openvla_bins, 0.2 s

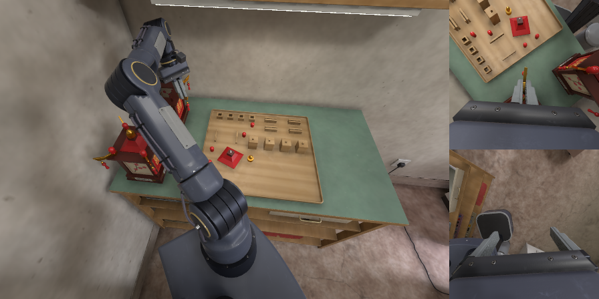R 545 467 131, 0 57 82, 47 72 -51, 110. L -168 -217 761, 23 75 62, -73 56 -40, 5. Base. Head 62 55. Camera 723, 0 -57 -82

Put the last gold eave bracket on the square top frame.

128 128 128 128 128 128 255 106 127 134 128 135 138 0 128 128 128 128 128
